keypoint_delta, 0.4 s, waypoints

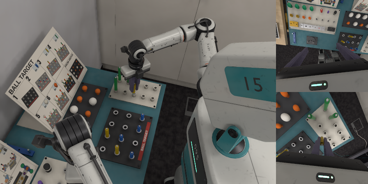R 38 999 777, -1 100 0, 86 0 52, 15. L -104 733 251, 0 100 0, -4 0 100, 128. Camera 1949, 5 80 60, 100 -6 0

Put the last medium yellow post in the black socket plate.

R483495407514501507489501491 L500500500
